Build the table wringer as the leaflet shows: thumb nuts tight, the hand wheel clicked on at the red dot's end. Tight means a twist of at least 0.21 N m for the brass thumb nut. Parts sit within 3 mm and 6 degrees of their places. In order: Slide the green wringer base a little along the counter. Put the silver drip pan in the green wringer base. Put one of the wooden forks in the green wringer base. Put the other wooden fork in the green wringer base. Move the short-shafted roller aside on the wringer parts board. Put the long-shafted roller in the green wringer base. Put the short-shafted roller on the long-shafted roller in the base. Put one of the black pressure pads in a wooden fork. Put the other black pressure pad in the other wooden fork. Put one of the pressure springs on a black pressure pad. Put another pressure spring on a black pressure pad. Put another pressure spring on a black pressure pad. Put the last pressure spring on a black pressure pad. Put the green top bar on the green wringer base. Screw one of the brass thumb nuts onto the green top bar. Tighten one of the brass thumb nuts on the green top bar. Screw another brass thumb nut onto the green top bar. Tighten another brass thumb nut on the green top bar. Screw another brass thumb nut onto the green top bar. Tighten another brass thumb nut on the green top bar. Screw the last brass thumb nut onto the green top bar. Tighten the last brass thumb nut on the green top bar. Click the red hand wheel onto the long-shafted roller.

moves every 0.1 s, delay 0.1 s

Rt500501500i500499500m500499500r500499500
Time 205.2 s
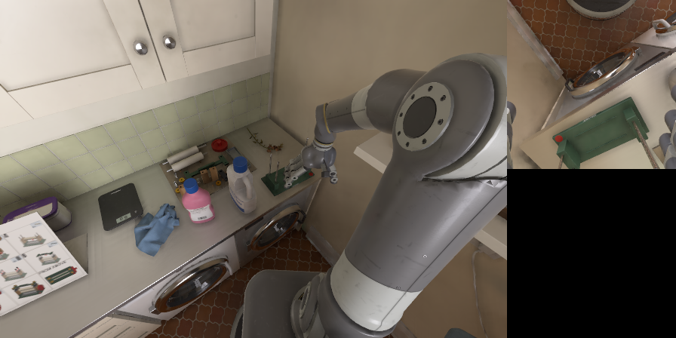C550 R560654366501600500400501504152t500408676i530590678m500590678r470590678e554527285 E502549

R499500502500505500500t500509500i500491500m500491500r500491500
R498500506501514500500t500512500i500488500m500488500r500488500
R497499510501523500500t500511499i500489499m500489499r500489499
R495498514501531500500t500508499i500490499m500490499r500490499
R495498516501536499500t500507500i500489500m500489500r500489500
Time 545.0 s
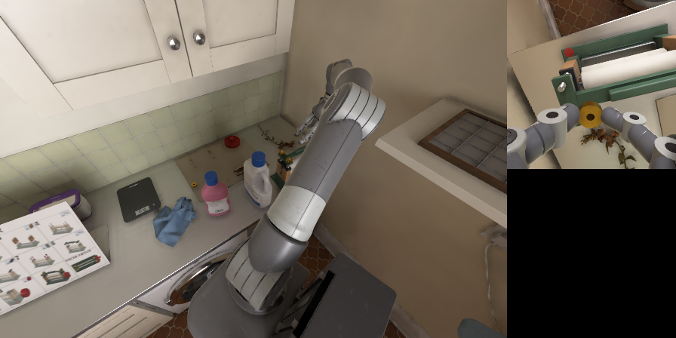C550 R587652432499600499406499465021t500476676i530603673m500520678r470596676e558563339 E451549

R513513498500491499500
R504509500
R500502500
hold
hold
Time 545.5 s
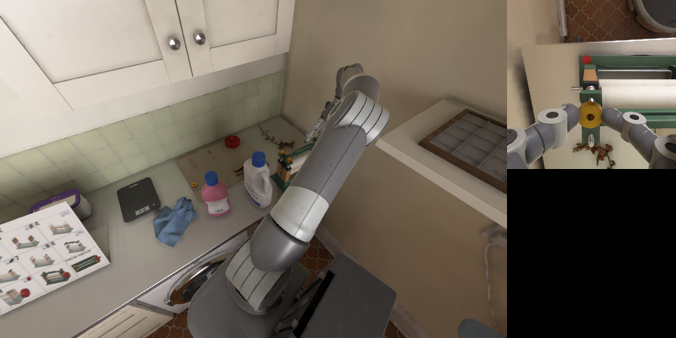C550 R592656431500600499412499453021t500476676i530603673m500520678r470596676e560565340 E451549

R499501500500500499500
R499503501499499499500
R499503501
R499503500
R500502499
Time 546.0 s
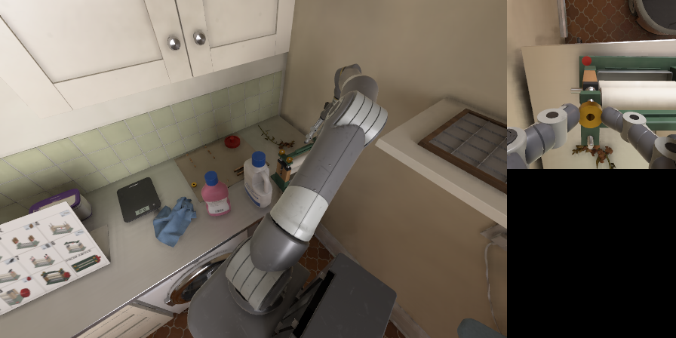C550 R592657431501600498412500452021t500476676i530603673m500520678r470596676e560566340 E451549

R500502500
R500503500e503503500
R500503500e503503499
Re501501500
R500500500
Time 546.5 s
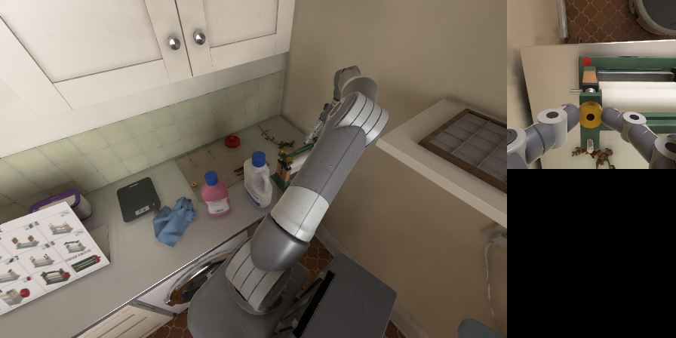C550 R592658431501600498412500452021t500476676i530603673m500520678r470596676e561566340 E451549

hold
hold
hold
R500501500501500501500
R500503500502500502500
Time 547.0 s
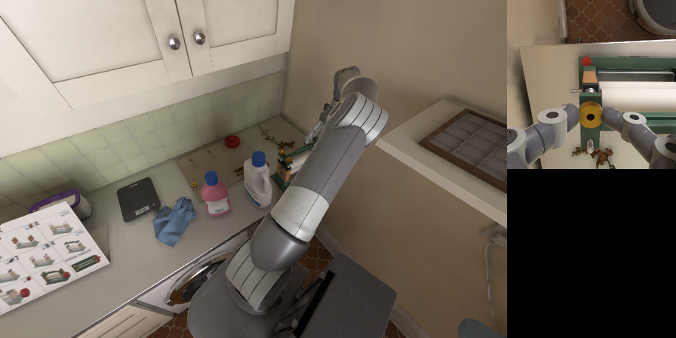C550 R592658431501600498412500452021t500476676i530603673m500520678r470596676e561567340 E451549

hold
R500501500
hold
hold
R500501500501500500500
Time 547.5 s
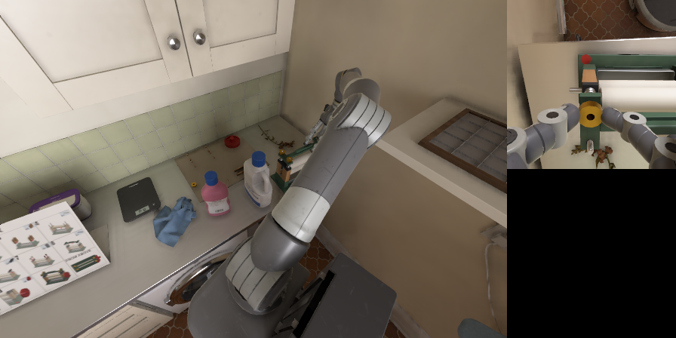C550 R592659431499600500412499452021t500476676i530603673m500520678r470596676e562567340 E451549

R499503500502500501500
R499504500
R500504500
R500504501
Rt500507498m500488496r500499500
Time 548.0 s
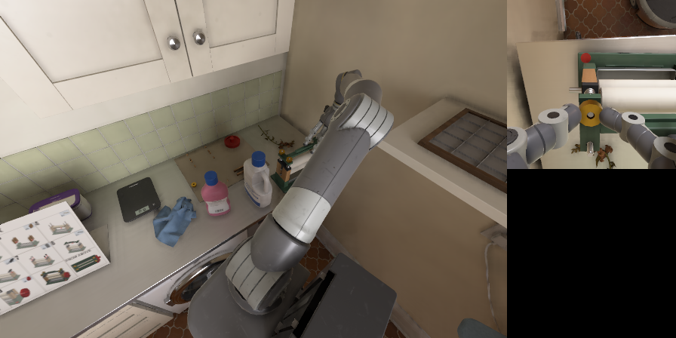C550 R592660432498600502412499452014t500479675i530603673m500516676r470596676e563566339 E451549

hold
hold
R501505500497506503500t500505499m500491498
R501506501494513506500i500506496m500490497r500502499
R501506501495521506500t500503499i500507495m500494498r500504498
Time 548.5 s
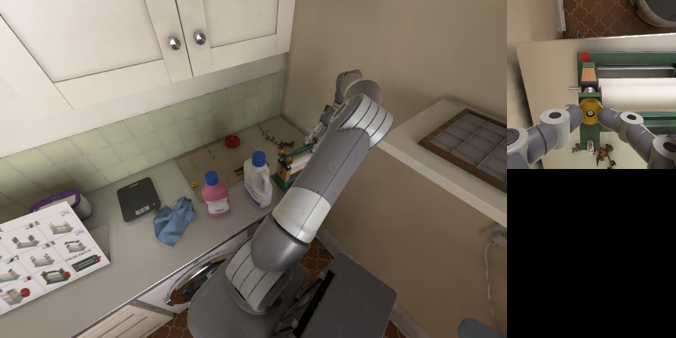C550 R592660432495600499409495458015t500479675i530603673m500517677r470595676e563570342 E451549

R501506500498529503500i500508495m500493498r500506497
R500506499500538501500i500508495m500491497r500506497e495491499
R500506499500544500500t500504499m500489497e492487497
R500506499499546499500e492487496
R500505499498546498500t500507498i500500499m500487496r500499500
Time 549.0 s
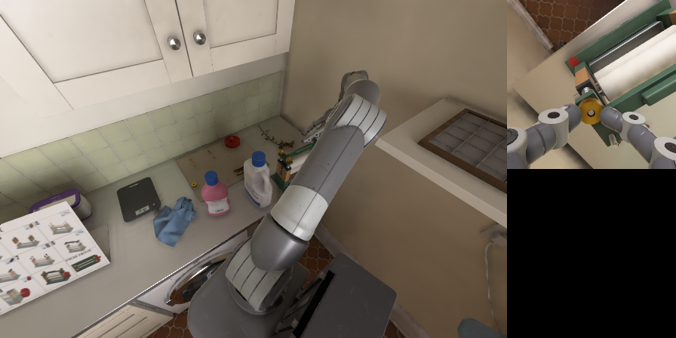C550 R593660432491600503403491523019t500477675i530611668m500519677r470601673e560566341 E451549

R500506500498546498500t500509497i500499501m500486495r500497501
R500506500497546497500i500496503m500485495r500496502
R500505499496546497500i500493504r500496502
R500506500496548498500i500497502
R500506499498550500500i500499501r500497502
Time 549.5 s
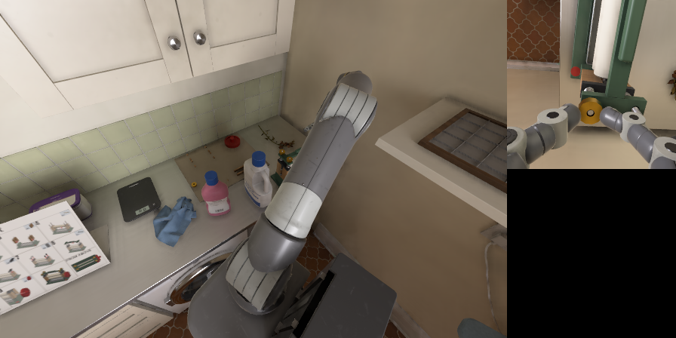C550 R593660431499600502457497590019t500476675i530606672m500519677r470597675e552562343 E451549

R500506499499551500500i500497502
R500506499499551500500i500499501e491499505
R500506499500551500500i500501499
R500506499500551501500
R499505499499551501500
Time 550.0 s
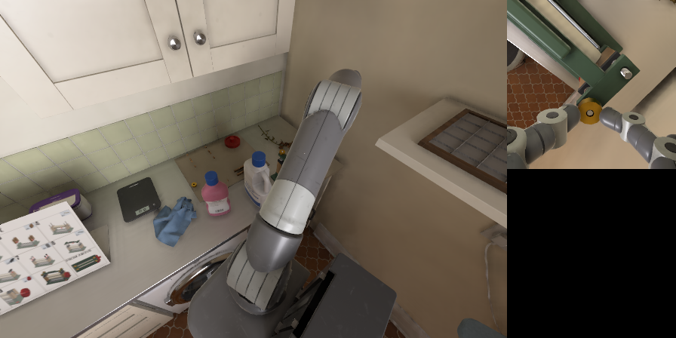C550 R592660430500600502550498586019t500476675i530604673m500519677r470595676e545560346 E451549

R499506499499551500500
R499506499500551500500
R499505500500552500500
R499506500499553501500
R499506500499553501500
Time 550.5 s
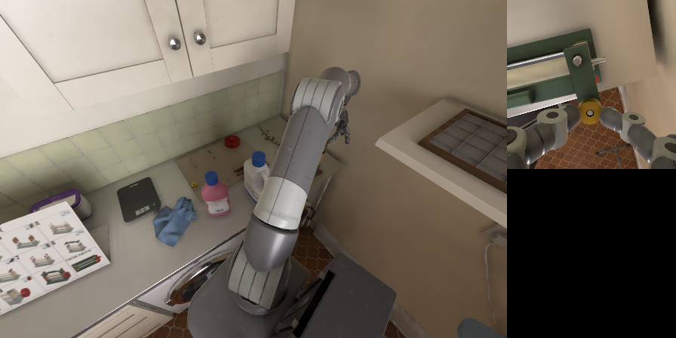C550 R591660430501600501600499506019t500476675i530603674m500519677r470595676e538562351 E451549

R499506500500554500500
R499506501500554500500e491507509
R499505501499553500500e493509509
R499505501499554501500
R499506501500555500500
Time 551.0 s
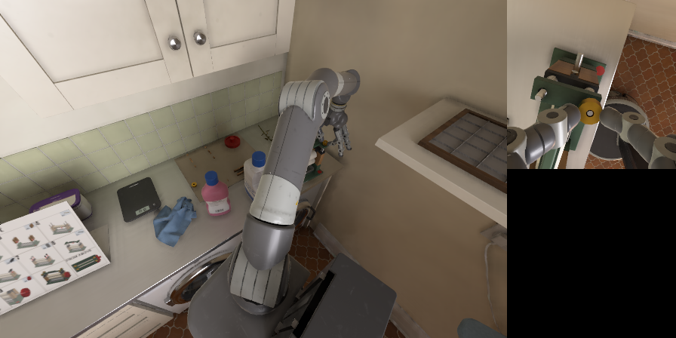C550 R591660431501600500557499418019t500476675i530603674m500519677r470595676e533565355 E451549

R500506502498556500500
R500506502495556501500
R501506502494556501500
R502507502495556502500
R501506501497550502500
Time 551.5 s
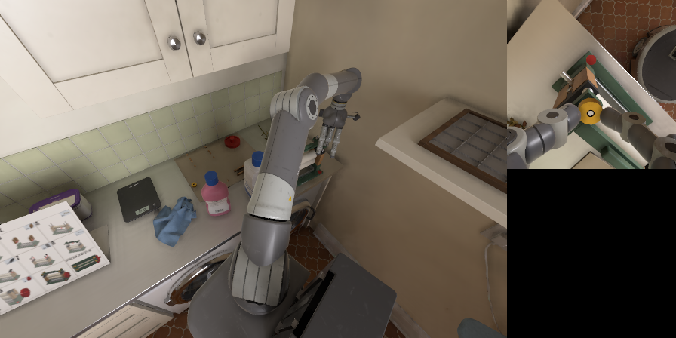C550 R591660432497600494455493411019t500477675i530603674m500519677r470595676e532575362 E451549

R501506500499541501500
R501506500499526500500
R500506500499510500500
R500506500500502500500
R500506500
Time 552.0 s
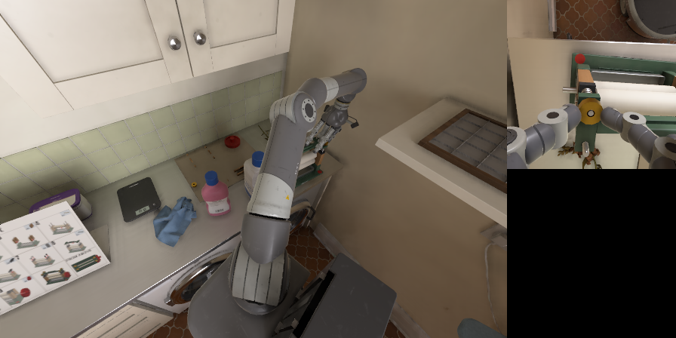C550 R592661432493600495417491445019t500477675i530603674m500519677r470595676e531577363 E451549

Ri500506496
R501506500499499500500t500504499i500502499m500493498
R502505499499497500500t500499500i500501500m500500501
R501503499500491499500t500498500m500501500
R500501498502481497500t500497500m500502500
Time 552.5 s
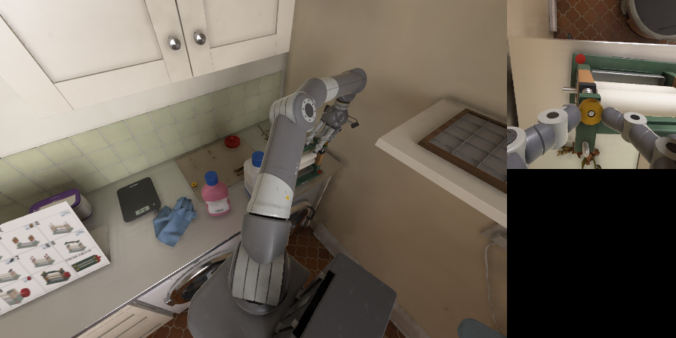C550 R592661432493600495419491442022t500476675i530603673m500522678r470595676e531577363 E451549

R499498499504468497500t500496500i500499501m500502499
R499495499504456497500i500501499m500503499r500504498e498479489
R500496499503449498500t500497500i500502499
R500498500502447499500t500499500i500507495m500502500r500509495
R499500500501447500500i500513491r500516491
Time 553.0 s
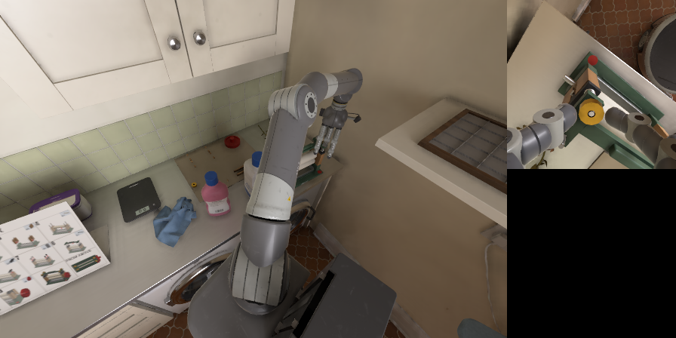C550 R592660431500600499481499402031t500472675i530605672m500525677r470598675e530568358 E451549

R499500500500447500500t500500501i500508494m500501501r500519488
R500500500500447500500t500499501i500515488r500517488
R500499500500447500500i500512491r500512491
R500500499500446500500r500507494
R500500499500447500500i500505496r500504497
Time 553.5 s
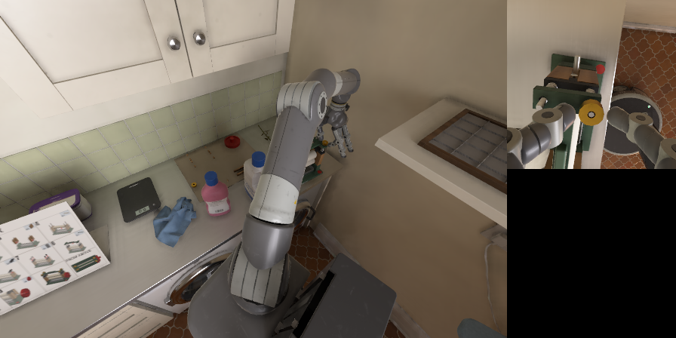C550 R591660431501600500575499434033t500471676i530619662m500527678r470622659e535564353 E451549

R500500499500447500500i500505496
R500500500500447500500r500504496
R500499500500448500500r500503497e514495489
R500500499500449500500i500502498
R501500499500449500500r500504497
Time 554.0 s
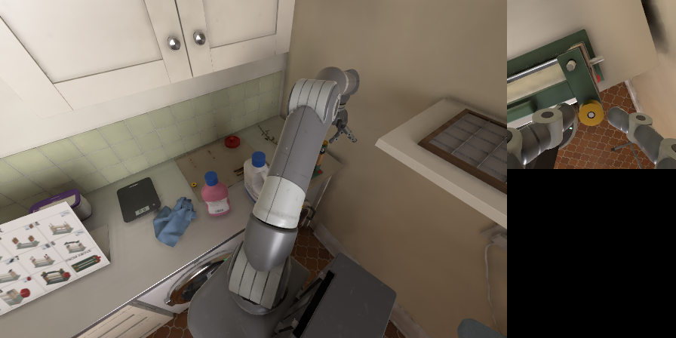C550 R591660430501600501595498531033t500471676i530623659m500527678r470622659e541561348 E451549

R499499500500450500500
R499499500500450500500i500503497r500502498
R500500499500449500500
R501500499500450500500
R501500500500450500500
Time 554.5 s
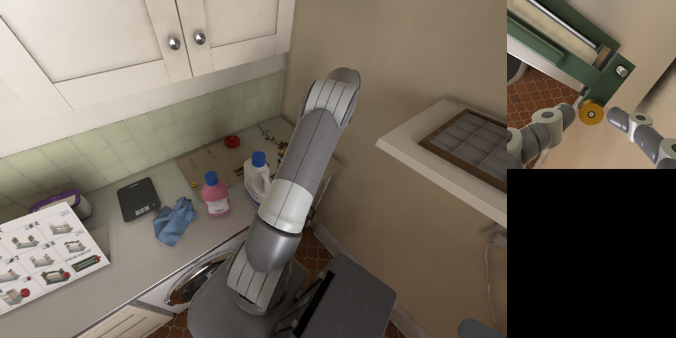C550 R592660429500600502527498596033t500471676i530622659m500527678r470625657e547560344 E451549

R500500500500450500500
R500500500500451500500
R500500500499451500500
R500500500499452500500e513507497
R500500500500453500500
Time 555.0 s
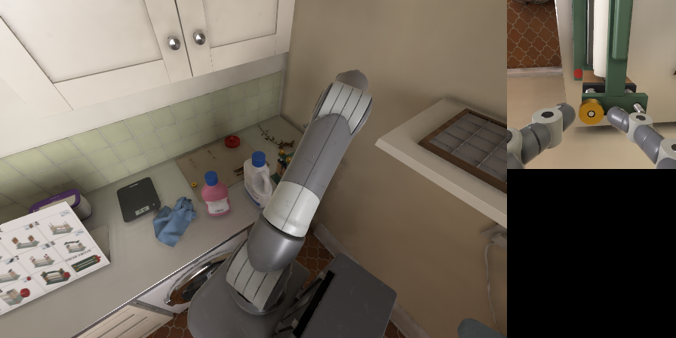C550 R592660430499600501436499577033t500471676i530622659m500527678r470625657e554562342 E451549

R501501500500458500500
R500502500500464500500
R500504500501475502500
R500505500501485504500
R501503499501492505500
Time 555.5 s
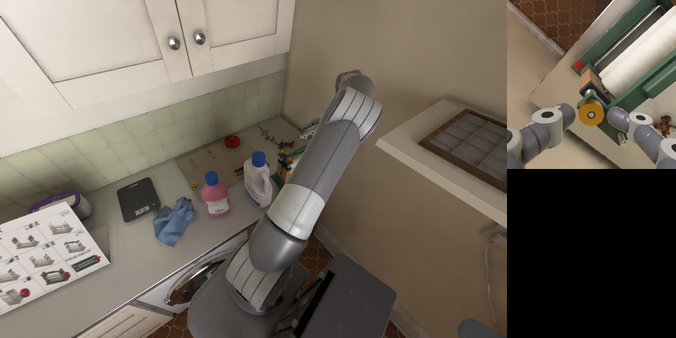C550 R593661431497600501402497521033t500471676i530622659m500527678r470625657e559565341 E451549

R501502500501496505500
hold
hold
hold
hold
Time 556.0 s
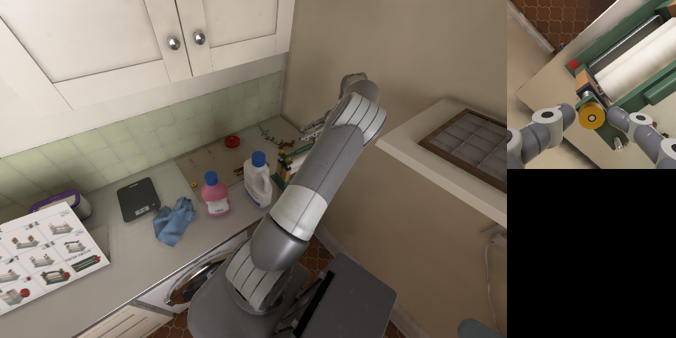C550 R592662431491600501402491515033t500471676i530622659m500527678r470625657e560567341 E451549

hold
R500500500500501500500t500503500i500502498m500497500
R500500500500503500500t500511500m500495500
R500500500500505500500t500505500m500495500
R500500500500509500500t500506500i500503497m500495500
R499500499500517500500t500502499m500497499
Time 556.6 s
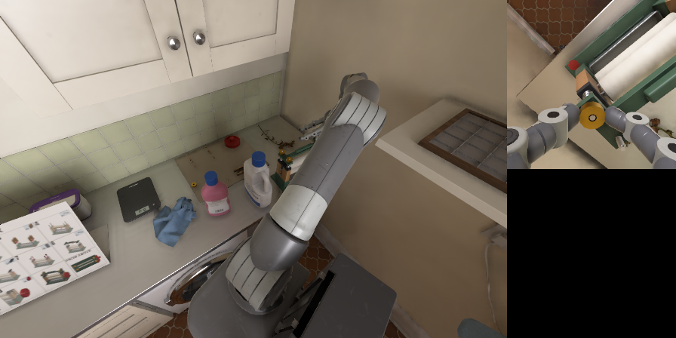C550 R593662431491600502403491524024t500476676i530621660m500523679r470625657e560566341 E451549

R499500499500526500500t500506498i500501499m500491497r500496503
R499499499499535498500t500510496i500497502m500485494r500493506
R498499500497542496500t500511496i500494505m500483494r500493506
R498499500497545497500t500511496i500493505m500483494r500492506
R499498500497547498500i500495504r500492506e487496506
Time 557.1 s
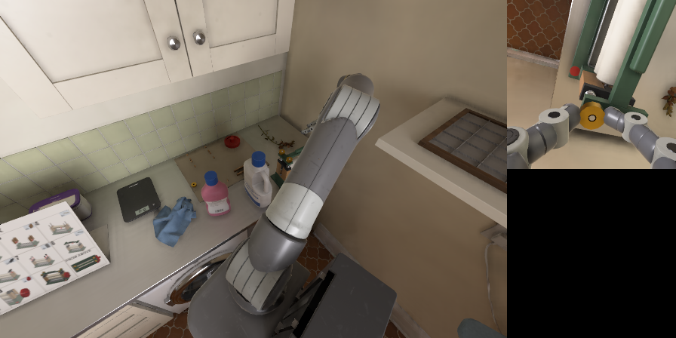C550 R593662430497600503441496581021t500477676i530613666m500521678r470617663e554562342 E451549

R499498500498549499500i500496503r500492506
R499498500499550499500i500494504r500492505
R499498500500550500500i500497502r500492505
R499498500500551500500r500492505
R499498500500551500500i500499501r500492505
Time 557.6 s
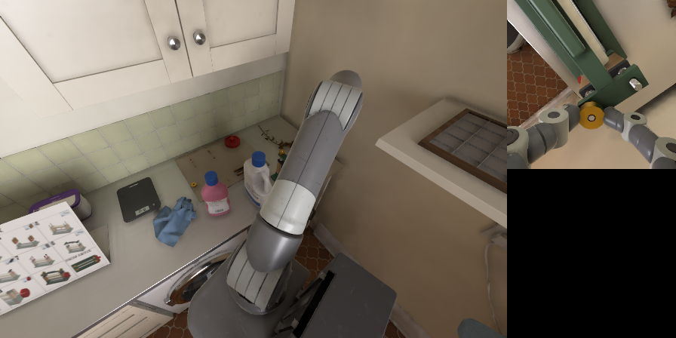C550 R592662429500600502533498594021t500477676i530607671m500521678r470605672e546561345 E451549

R499498500500551500500
R500498501500551500500i500499500r500497501
R500499501500551500500e491503507
R500498500500551500500t500512496i500502498m500485495r500499500
R500498500500552500500r500497501
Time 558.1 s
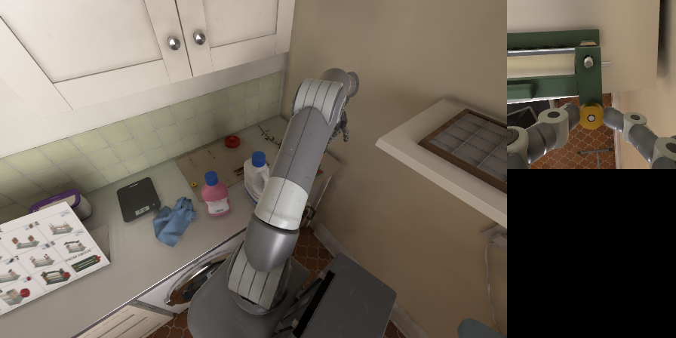C550 R591662430501600501597499524021t500477676i530602674m500521678r470599675e540561349 E451549

R500498501500553500500r500496502
R500499501500553500500t500511496m500486495
R500499500500553500500m500485494
R500499500500553500500
R501500500500554500500
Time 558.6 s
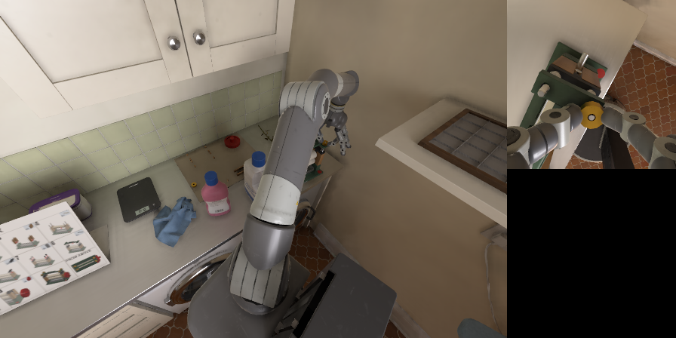C550 R591662431501600499570499429018t500479676i530602674m500520678r470595676e534565355 E451549

R501500500500554500500
R501499500499553500500e494509507
R501500500497553500500
R501500500495553500500
R501500500495554501500
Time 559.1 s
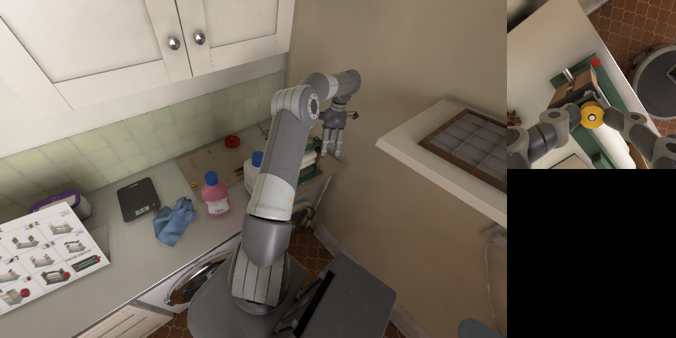C550 R591662431499600495474495403018t500479675i530602674m500520678r470595676e531573360 E451549

R501501500496552502500
R501500500498544501500
R500500499500534500500
R500501499500519500500
hold
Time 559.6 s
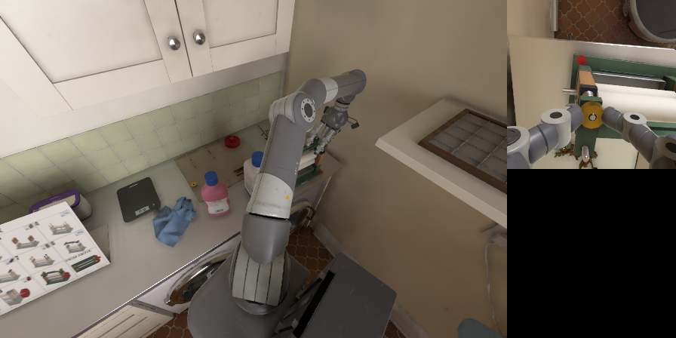C550 R592662431493600495417491446018t500479675i530602674m500520678r470595676e531578363 E451549

hold
hold
R499500500500498500500t500507498i500505497m500486495
R499499500500495500500t500503499i500502499m500495498
R499497500501486499500t500500499i500501500m500501500
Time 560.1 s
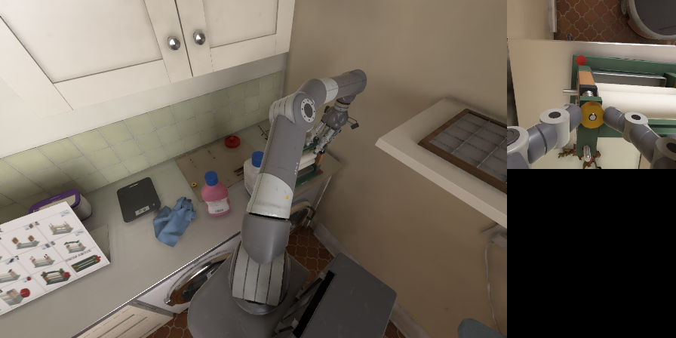C550 R592662431493600495418491443021t500478676i530603674m500522678r470595676e531578363 E451549

R499496499503476497500t500499500i500499500m500502500
R498495499504463497500t500498500m500502500
R499495499504452497500t500497500i500498502m500503500e499479488
R499497500503448498500t500495500i500510494m500503500r500515492
R500499500501447500500t500495500i500516489r500520488
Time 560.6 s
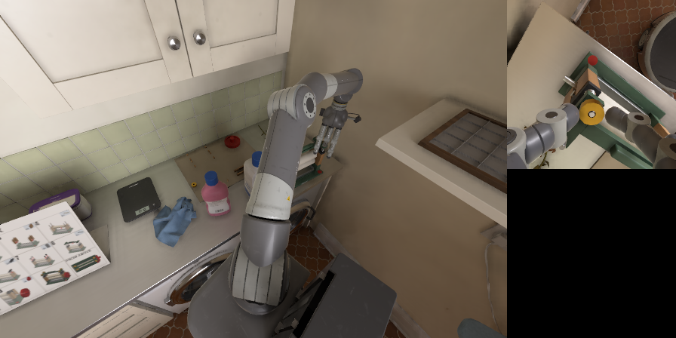C550 R591660432500600499479499402029t500474676i530603673m500526678r470598675e529569358 E451549

R500500500500447500500t500497500i500517488r500521487
R500500500500447500500i500514489r500515489
R499499499500447500500i500509492r500510492
R500499499500447500500i500505495r500505495
R500500500500447500500i500503497r500503497
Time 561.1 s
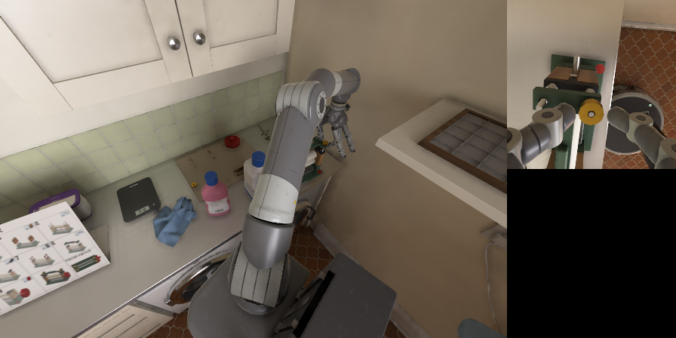C550 R591660431501600499574499432033t500471676i530622659m500527678r470619662e534565354 E451549

R500500500500447500500r500503497
R500500499500447500500r500503497
R500499499500447500500r500507494
R500499499500448500500e514494489
R499500499500449500500r500508493
